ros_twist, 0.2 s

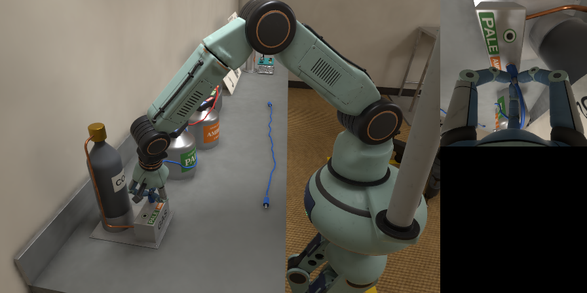R 556 151 925, 21 -24 -95, 84 -46 30, 13, tips 0 -14 131, 12 9 132, -12 8 133. Base. Camera 228 778 1516, 16 -83 -53, -98 -20 1

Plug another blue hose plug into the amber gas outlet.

twist: {linear: {x: 0.001, y: 0.000, z: -0.024}, angular: {x: 0.00, y: 0.00, z: 0.00}}
gripper: {position: 0.000}
thumb: {thumb_x: 0.000, thumb_y: 0.000, thumb_z: 0.000}
index: {index_x: 0.000, index_y: 0.000, index_z: 0.000}
middle: {middle_x: 0.000, middle_y: 0.000, middle_z: 0.000}
cmd_vel: {linear: {x: 0.000, y: 0.000}, angular: {z: 0.00}}
